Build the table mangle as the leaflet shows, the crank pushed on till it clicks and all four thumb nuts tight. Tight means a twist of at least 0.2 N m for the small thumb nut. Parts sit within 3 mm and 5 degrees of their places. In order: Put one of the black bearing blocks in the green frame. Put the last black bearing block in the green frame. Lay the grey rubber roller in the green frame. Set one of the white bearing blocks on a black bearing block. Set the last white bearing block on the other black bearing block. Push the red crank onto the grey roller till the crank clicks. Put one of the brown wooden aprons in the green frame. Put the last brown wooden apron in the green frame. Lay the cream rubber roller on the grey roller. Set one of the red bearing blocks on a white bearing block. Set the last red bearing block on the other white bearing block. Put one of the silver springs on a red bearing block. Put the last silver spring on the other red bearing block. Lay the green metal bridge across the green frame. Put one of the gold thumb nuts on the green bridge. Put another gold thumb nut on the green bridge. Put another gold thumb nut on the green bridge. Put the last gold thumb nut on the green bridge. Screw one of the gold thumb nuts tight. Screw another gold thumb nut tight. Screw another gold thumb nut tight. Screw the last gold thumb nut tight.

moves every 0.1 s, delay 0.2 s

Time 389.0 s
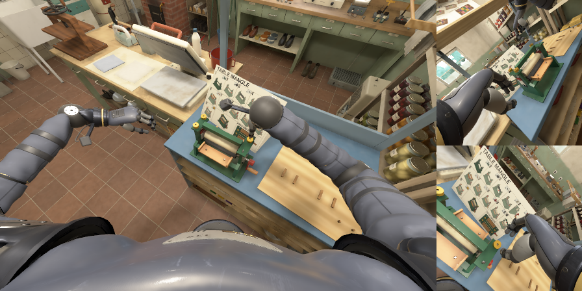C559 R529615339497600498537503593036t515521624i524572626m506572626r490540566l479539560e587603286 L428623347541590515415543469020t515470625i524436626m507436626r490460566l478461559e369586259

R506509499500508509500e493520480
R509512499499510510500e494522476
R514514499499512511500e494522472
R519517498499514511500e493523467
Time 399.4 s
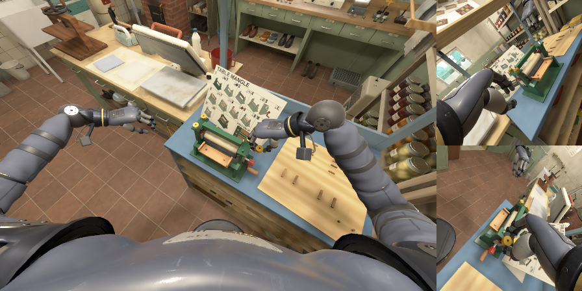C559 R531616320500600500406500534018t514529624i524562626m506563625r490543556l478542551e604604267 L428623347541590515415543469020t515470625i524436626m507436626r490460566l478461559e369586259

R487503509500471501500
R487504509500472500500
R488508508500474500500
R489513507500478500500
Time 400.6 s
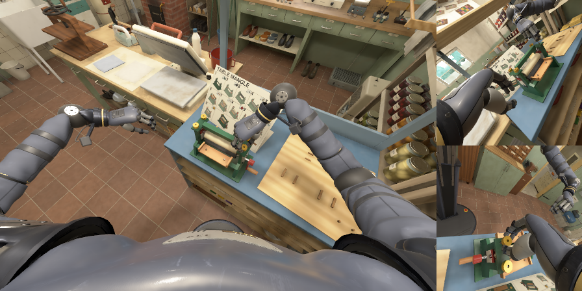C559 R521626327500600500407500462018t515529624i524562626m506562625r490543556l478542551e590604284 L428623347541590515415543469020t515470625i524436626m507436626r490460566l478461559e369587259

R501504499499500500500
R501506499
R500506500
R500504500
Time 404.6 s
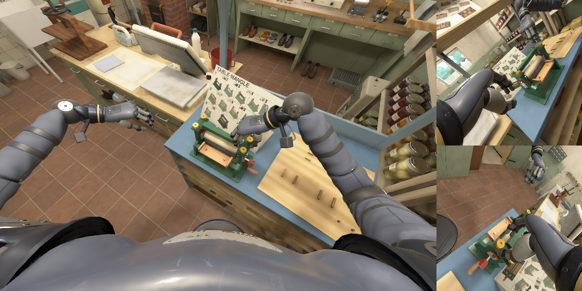C559 R521621327499600499402499522036t515521625i524572626m506572626r490541565l478540559e596608273 L428618346541590515415543469020t515470625i524436626m507436626r490460566l478461559e368584260

R503500500 B500500441
L503499500 B500500435
L501499500 B500500436
B500500442
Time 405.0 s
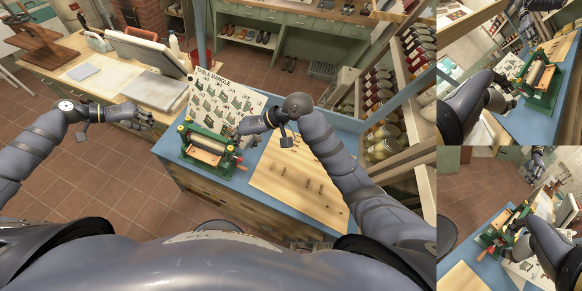C559 R522621326499600499402499522036t515521625i524572626m506572626r490541566l478539560e597608271 L428618347541590515415543469020t515470625i524436626m507436626r490460566l478461559e369584262

B500500453
B500500467
R499500500 L499500499 B500500484
R498500500 L498500499
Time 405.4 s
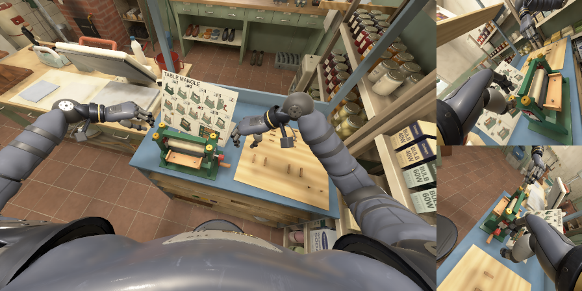C559 R521621326499600499402499522036t515521625i524572626m506572626r490541566l478539560e595608274 L428618347541590515415543469020t515470625i524436626m507436626r490460566l478461559e368584259

L497500499
hold
hold
hold
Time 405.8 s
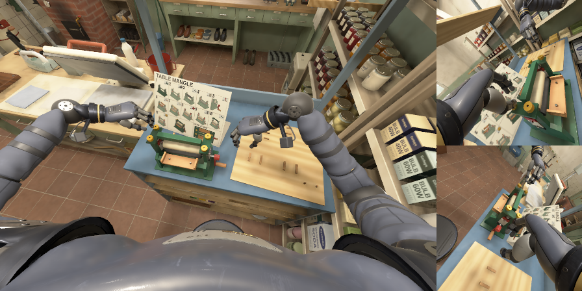C559 R521621326499600499402499522036t515521625i524572626m506572626r490541566l478539560e595608274 L428618347541590515415543469020t515470625i524436626m507436626r490460566l478461559e368584259

R497500500500493500500 L501500499500505502500t500501500i500499500m500499500
R491499500500486500500 L500501498501510505500t500508500i500492500m500492500
R485499501500479500500 L500503499501516509500
R482499502500474500500 L500504498501521511500
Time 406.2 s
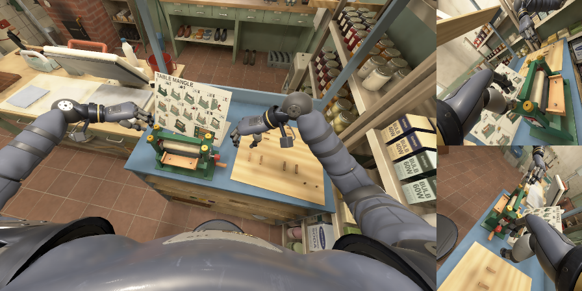C559 R520621327499600499401499515036t515521625i524572626m506572626r490541566l478539560e593607277 L428618346539591513413541474021t515471625i524435626m507435626r490460566l478461559e368585262

R481499502500471500500 L500504498501524512500
R481499502500470500500 L501504497501525513500
R481499501500471500500 L502504496501525513500
R481499500500471500500 L501504495501525513500
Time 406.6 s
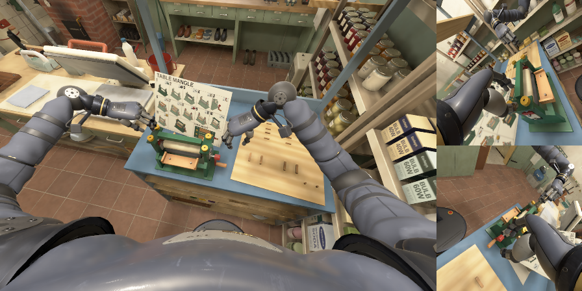C559 R512620327500600499403499475036t515521625i524572626m506572626r490541566l478539560e585603288 L428620345526596504404526505035t514478625i524428626m507428626r490460566l478461559e374586273

R481500500500471500500e479480526 L501504495501524513500
R481501501500471500500e483472528 L501505496501522512500
R481501502500471500500e480471527 L501507497500517509500
R481501501500471501500e477469526 L501508498500511506500
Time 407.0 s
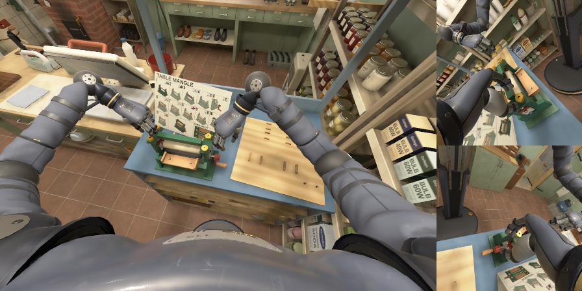C559 R505620327500600499421499439036t515521625i524572626m506572626r490541566l478539560e577598297 L427622343510600500408509537035t514478625i524428626m507428626r490460566l478461559e378585282

R481502501500471501500e475466524 L501505499500506503500
R481503501501471500500e471465522
R480503500501471500500e467467518
R480503501500471500500e463467514
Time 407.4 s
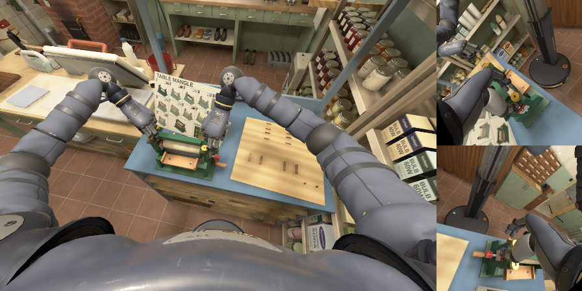C559 R495622328500600499461499408036t515521625i524572626m506572626r490541566l478539560e563580310 L427625342500600500416500554035t514478625i524428626m507428626r490460566l478461559e381586287

R481503501500471500500e460468510
R483504501500473500500e462476504
R488506501500480500500e470489500 L500500499
R492507500501487501500
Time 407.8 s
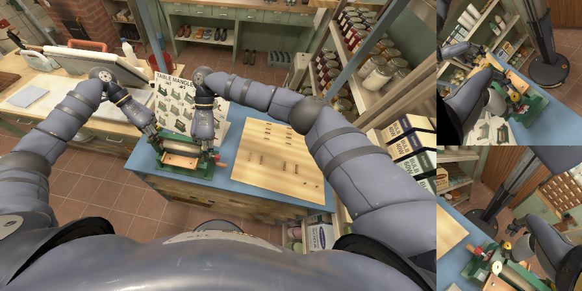C559 R487623329500600500504500400036t515521625i524572626m506572626r490541566l478539560e546567315 L427625342500600500416500554035t514478625i524428626m507428626r490460566l478461559e381586287

R496504500501493501500
R500501500500498500500
R501500500
hold
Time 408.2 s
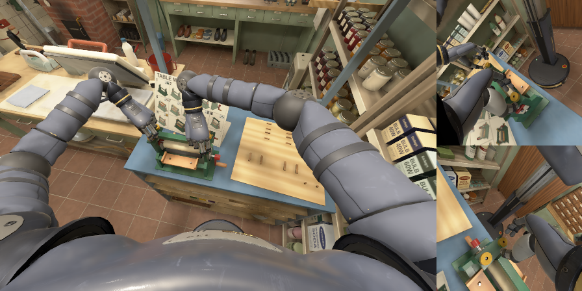C559 R483625329500600500522500402036t515521625i524572626m506572626r490541566l478539560e541566315 L427625342500600500416500554035t514478625i524428626m507428626r490460566l478461559e381585287

R499501500 L500501500
R499505499 L500504500
R500509499 L500508500
R500510500 L500510500501500499500
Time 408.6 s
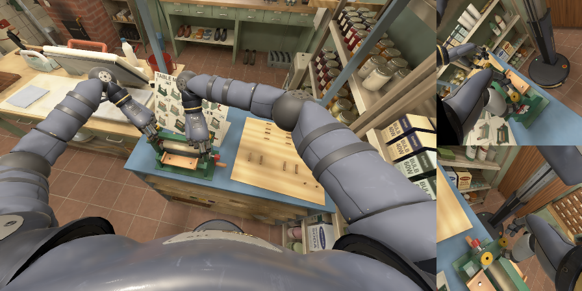C559 R483626329500600500521500402036t515521625i524572626m506572626r490541566l478539560e541567315 L427625342500600500416500554035t514478625i524428626m507428626r490460566l478461559e381586287

R500509500 L500510500
R500506499 L499506500
hold
hold
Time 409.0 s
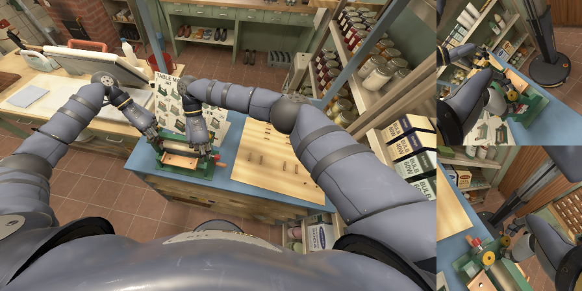C559 R483630329500600500521500402036t515521625i524572626m506572626r490541566l478539560e540569314 L427630342501600500416500554035t514478625i524428626m507428626r490460566l478461559e381587286

hold
hold
Rt500501500i500498500m500499500 Lt501498500i500502500m500502500
Rt500506500i500494500m500494500 Lt501494500i500506500m500506500
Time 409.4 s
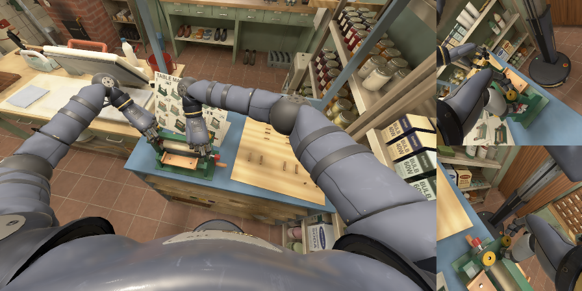C559 R483630329500600500521500402036t515521625i524572626m506572626r490541566l478539560e540569314 L427630342501600500416500554035t514478625i524428626m507428626r490460566l478461559e381587286

hold
Rt500505500i500494500m500494500 Lt500495500i500506500m500506500
Rt500505500i500494500m500494500 Lt500495500i500506500m500506500
Rt499505500i500494500m500494500 Li500506500m500504500
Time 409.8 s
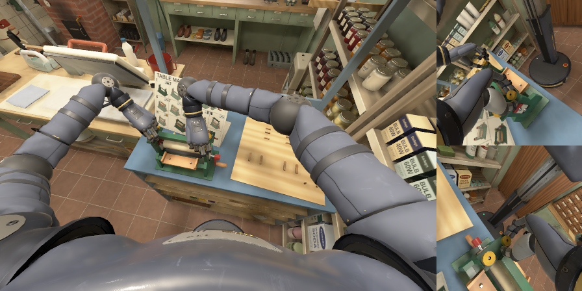C559 R483630329500600500521500402024t516527625i524566626m506566626r490541566l478539560e540569314 L427630342501600500416500554024t515473625i524434626m507433626r490460566l478461559e381587286

Rt500502500m500494500 Lt500496500i500501499m500501499
Rt500502499i500497499m500499499 Lt500496499i499504499m499504498
Rt501509497i499495498m500497498r500500499l501501499 Lt501489497i499507498m499507497r500500498l501500498
Rt501516495i499492497m500494496r500500497l501500497 Lt501484494i498510497m499510496r500500497
Rt502519495i498490497m500492497 Lt501484495i498511497m500510496l501500497
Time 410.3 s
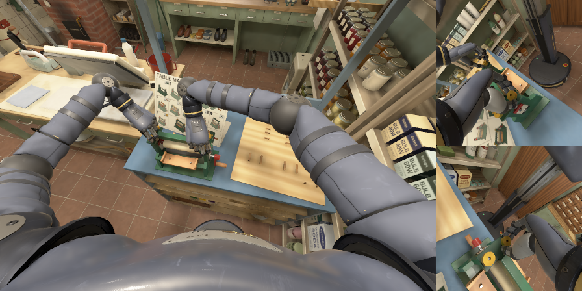C559 R483630329500600500521500402019t515528625i524563626m506562626r490541566l478539560e540569314 L427630342501600500416500554019t515470625i524436626m506435626r490460566l479461559e381587286

R500500500500515500500t502517495r500500497l501500497 L500500500500514500500t501483495m500511496r500500497e505496510
R500500500501537500500m499492497r500500497l501501497 L501500500500536501500r500500497l500500498e511484526
R501500501500550501500t502517495 L501499501500550501500l500500498e513472534
R502500501500554501500r500500497l500500498 L501499501500554501500r500500497l500500498e513467533
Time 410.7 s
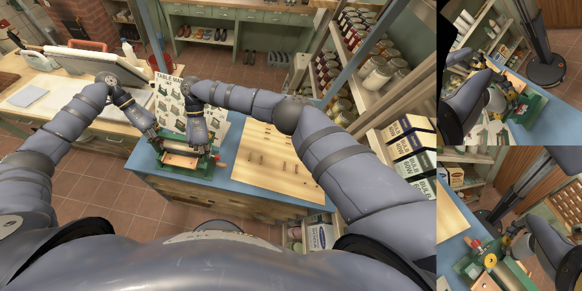C559 R484630329501600501495501400017t515530624i524562626m506561625r490541562l479539556e547571315 L428630342501600501433500574018t515470624i524438626m506437625r490460562l479461556e384584292

R501500500500554501500r500501497l500500498 L500500500500554500500e512466529
R500500500500554501500e553505491 L500500500500553500500t501482494m499509497r500499497l500499498e512465525
R500500500500552501500m500493497r500501497l500501498 L500499500500551500500e511465521
R500500499500548501500 L500499500500548500500e509464517
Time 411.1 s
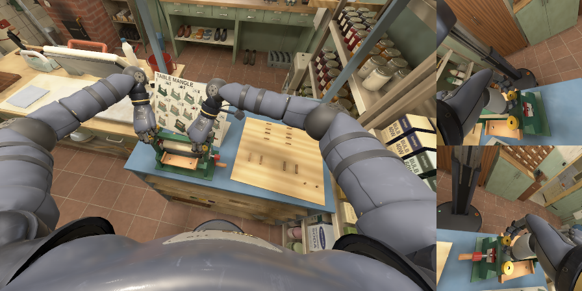C559 R483630329500600500423501436017t515530624i524562626m506561625r490541558l479540553e569574312 L427630342501600501509499600018t516470625i524438626m506437626r490460559l479460554e389569304

R500499499500540501500 L500500499500540500500r499499498l500499498e507469512
R500499499500522501500r500501499l500501499 L499500499500522501500
Lt500486496i499508498m500507497
Lt499488497i499507498m500506498r500499499l500499499
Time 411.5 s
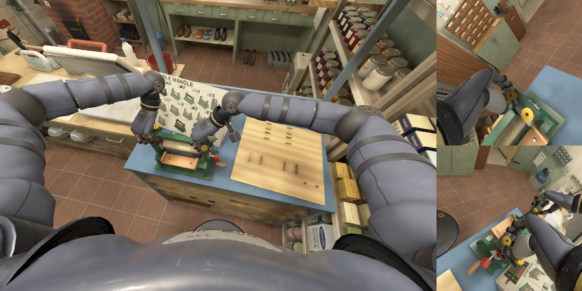C559 R483630329499600500401499487017t514530624i524562626m506562625r490542557l478541552e581573308 L427630342500600501561499580018t516470624i524438626m506437626r490458557l478459552e392557309

Rt503514496i499491497m500494498r499501499 Lt499487496
R499499499500499500500t502508498i499495499m500497499r500501500 L500499499500498500500t500491498i500504499m500504499
R499499499500494500500t500502500i500499500m500499500r500499500 L500499499500494500500t501498500i500501500m500501500l500501500e500492501
R500498499500486499500t500499500i500501500m500501500r500499500 L499498499500486499500t501501500i500499500m500499500r500501500
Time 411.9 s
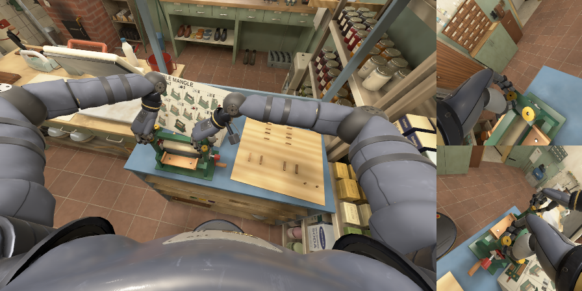C559 R483630329499600500401499487018t515529624i524562626m506562625r490543556l478541551e581573308 L427630342500600500560500580018t515471625i524438626m506437626r490458556l478458551e392557309

R500498500500471499500t500498500i500503500m500503500 L500498499500471499500t501502500i499497500m500498500e497498498
R500499500500458499500t500497500i500503500m500504500 L500499499500459500500t501503500i500496500m500497500
R500500500500452500500t500495500i499506500m500506500r500500501l500500501 L499500500500453500500t500505500i500493500m500494500r500500501l501500501
R499501500500450500500t500494500i500508499m500508500r500498503l500499504 L499501500500450499500t500506500i500492500m500492499r500501504l501502503e483504486
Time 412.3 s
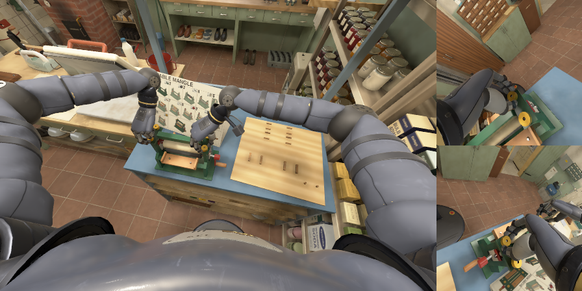C559 R483629329500600500414500448023t515527625i524566626m506564626r490542556l478541551e573574311 L427629342500600501523499597023t516473625i523436626m506435626r490459556l478459551e391556309

R499500500500449500500t500496500i500506499r500499506l500499503 L499500500500449499500m500495499r500499505l501501505
R500500500501449499500i500502500r500499504l501498505e449488506 L499499500500449499500t500502499r500501506l500501503
R500500500501449499500r500500503l500500503 L500500499500449499500l500500502
R500501500501452499500i500499500r500500502l500500503 L500501498500453500500r500502504l500500502
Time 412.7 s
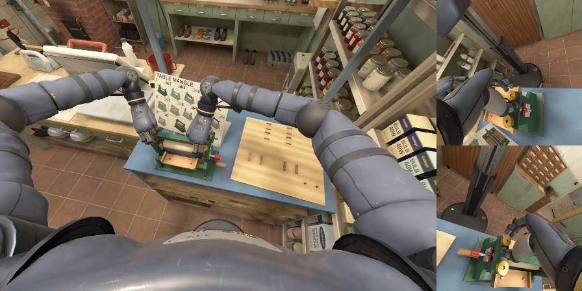C559 R483630329499600500475500403035t514522625i524573625m506572626r490540561l478540555e552571314 L427629342500600500448500585036t515479625i523428626m506428625r490459561l478460555e382558300

R500501500500470499500r500500502l500500502 L500501499500471500500r500500502
Rr500500502 L501500500501490499500r500500502
Rr500500502l501500501 Lr500500502l500500502
Rr500500502l501500501
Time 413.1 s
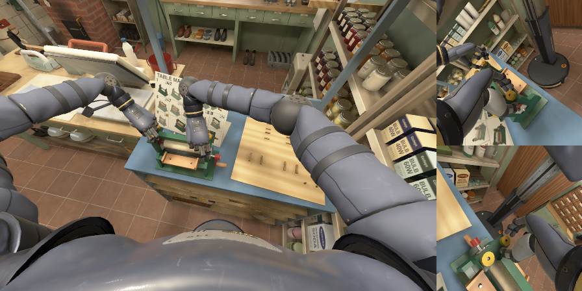C559 R484630329499600499521500402035t516522625i524572625m506572626r490540563l478540558e541569314 L427630342500600500415500553036t515479624i523428626m506428625r490460565l478460557e376558293

Rr500500502 Lr500500501
Ll501500501
Rl500499501 L498500498
R499500499
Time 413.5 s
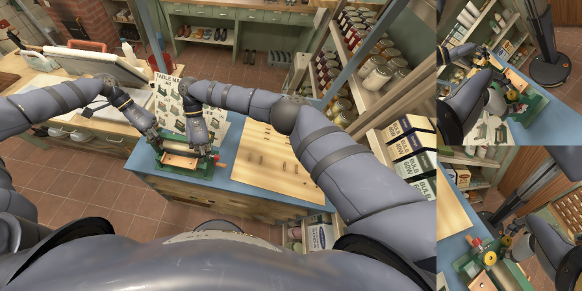C559 R483630329500600500520500402035t515522625i524572625m506572626r490540566l479540559e540569314 L427630342500600500416500554036t515479624i523428626m506428625r490460566l478461559e375558292

L500500499
hold
hold
hold
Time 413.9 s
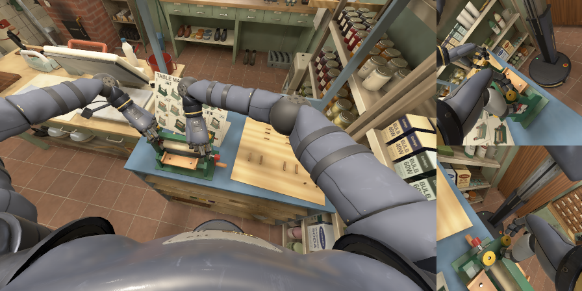C559 R483630329500600500520500402035t515522625i524572625m506572626r490540566l479539560e540569314 L427630342500600501416500554036t515479624i523428626m506428625r490460566l479461559e374558292

hold
Rt500502500i500498500m500498500 Li500504500m501502500
Rt500506500i500495500m500494500 Lt500496501i500507500m501505500
Ri500495500 Lm500505500
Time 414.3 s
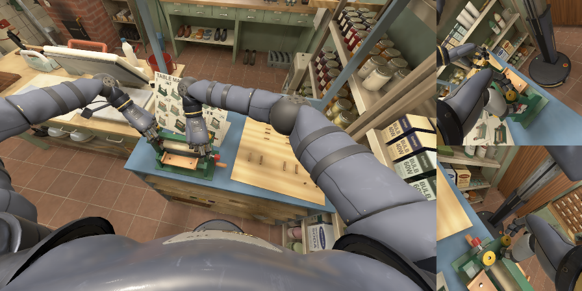C559 R483630329500600500520500402035t515522625i524571625m506572626r490540566l479539560e540569314 L427630342501600501416500554035t515479624i523428626m506428625r490460566l479461559e375558292

Rt500505500i500495500m500494500 Lt499496500i500507499m500505500
Rt500505500i500495500m500494500 Lt499494500i500507500m500505500
Rt500505500i500495500m500494500 Lt500494500i500506500m500501500
Rt500505500i500499500m500494500 Lt500495500i500501500
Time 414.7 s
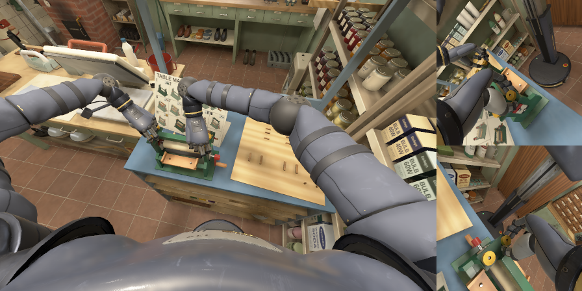C559 R483630329500600500520500402022t515528625i524565626m506565626r490540566l479539560e540569314 L427630342501600500416500554024t515474625i524436626m506434626r490460566l479461559e375558292

Rt500502499i500498499m500499499 Lt500495500
Rt501509497i499495498m500497498r500500499l500501499 Lt500495498i499506498m500504498
Rt501515495i499491497m500494496r500500497l501500497 Lt501489496i499511497m500508497r500500497l500500498
Rt501516495m500492497 Lt502484494i498514496m500511496
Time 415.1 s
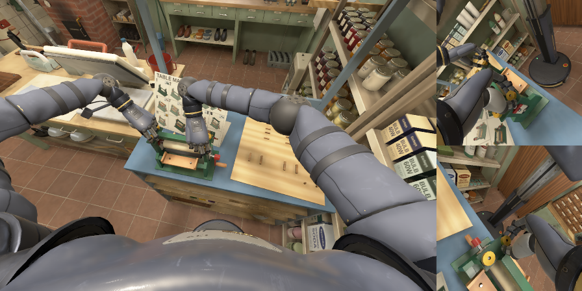C559 R483630329500600500520500402019t515530625i524564625m506563626r490540566l478539560e540569314 L427630342501600501416500554019t515469625i524436626m506434626r490460566l479461559e375558292

R501499500501516500500r500500497l501501497e515500502 L500499501500516500500r500500497l501500497
R501499500501538500500r500500497l501500497 L500499501500539500500m499509497r500500497
R501499500500550501500t502517495i498491498m500493497 L501499501500551501500r500500497l501499498
R502499500499554501500r500500497l500500498e553510497 L501499501500554501500r500500497l500500498e528498529
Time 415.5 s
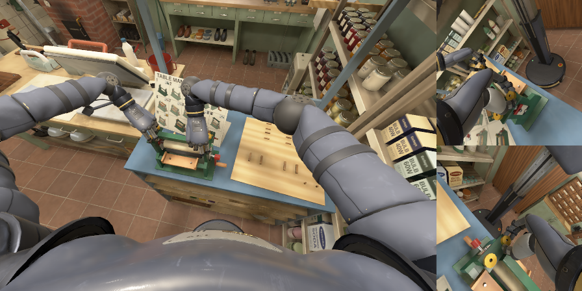C559 R483630329500600501493501400017t515531624i524563625m506561625r490540562l479540556e547570315 L427630342501600500434500575016t515469624i524439626m507435625r490460563l479460556e379559297

R501499499500554501500t503517495r500500497l500500498 L501499501500555501500r500500497l500500498
R501500499500554501500l500500498e553504491 L500499500500555500500
R500500499500552501500 L501499499500552500500t501484495r500499497l500499498
R500499498500548501500m499492497r500501498l500501498 L501499499500548501500e511492510
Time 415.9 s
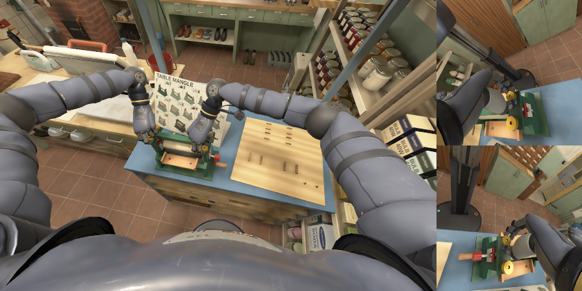C559 R483630329500600501422501437017t514531624i524563626m506562625r490540559l479539553e569574312 L427630342501600500510500599016t516469624i524440626m506437625r490460559l479460554e389558307

R500499498500538501500 L501499499500539501500e508489507
R499499498500520501500 L501499499500520500500t500483495i499509497m500506498r499499499l500499499
Rr499501499l500501499 L500499498500506500500
hold
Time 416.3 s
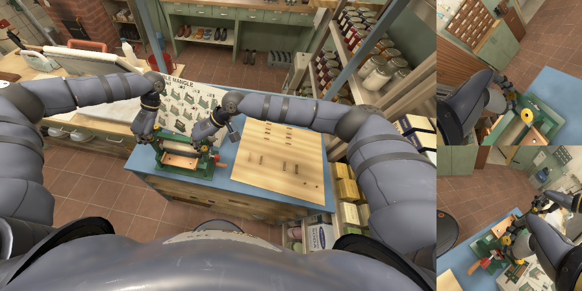C559 R483631329500600500401500487017t514531624i524563626m506561625r490541557l479540552e581573308 L427631342500600500560500580016t516470624i524440626m506437625r490459557l479459552e392556309

R499499498 Li498509497r500499499l500500499
R499499498501498500500t502511497i499495498m500496498r500501500 L500498498500497500500t500489497i498506498m500504498
R499498498501493500500t500502500i500499500m500499500r501500500 L500498498500493500500t500498500i500501500m500501500r500500501l500500501
R500498498500484500500t500499500i500501500m500501500 L500498498500484500500t500501500i500499500m500499500r500501501l500500501
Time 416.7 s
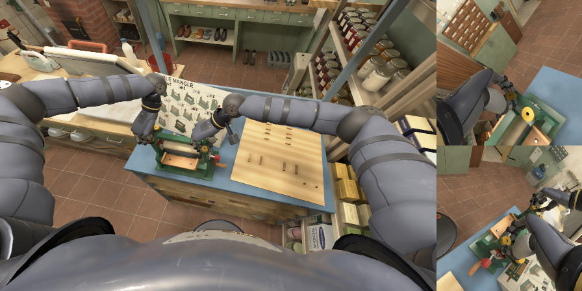C559 R483631329500600500401500487017t515530624i524563626m506561625r490541556l478541551e581572308 L427631342500600500560500580017t516470624i524440626m506437625r490458556l478458551e393556309

R500498498500469499500t500498500i500503500m500503500r500499500 L500498499500469500500t500502500i500497500m500498500e496501497
R500499499500457499500t500497500i500504500m500504500 L500499499500458500500t501503500i500496500m500496500
R499500500500452500500t500494500i500506500m500507500r500499502l500499501 L499499500500452499500t501505500i500491500m500493500r500500501l501501501
R499500500500450500500t500493500i500506500m500509500r500499504l500499504 L499500500500450499500t500508500i500490500m500493500r500500502l501502503e482503485
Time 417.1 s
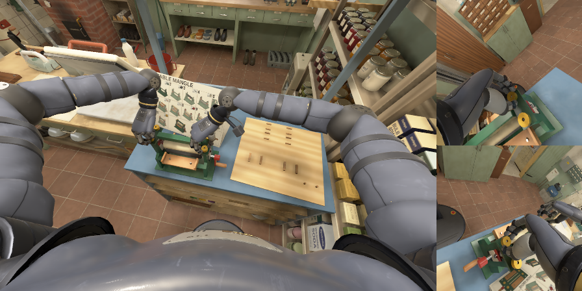C559 R483630329500600501416500446023t515527625i524566626m505564626r490541556l478541551e572573311 L427629342500600500521500598022t515473625i524437626m506435625r490459558l478458552e391556308

R499500500500449499500t500495500m501507500l500499503 L499500500500449500500t499504500i499493500r500501506l500501502
R500500500500449499500t500498500m501503500r500500506l501499506e449488505 L499500499500449500500m500498500l501502503
R500501500501449499500l501499504 L499501498501449499500l501502503
R500501500501453499500l500500503 L500501499501454499500r500500502
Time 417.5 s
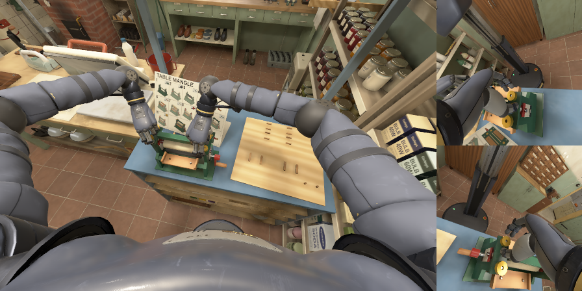C559 R483630329499600500477500403036t514521625i524572626m506572626r490540561l478540555e552571314 L427629342500600500447500585036t515479625i524428626m506428625r490460562l478460555e382558300

R501501500501472499500r500500502l500500502 L500500499500473499500r500500502l500500502
Rr500500502l500500502 L501500500500491500500
Lr500500502l500500501
Ll500500501
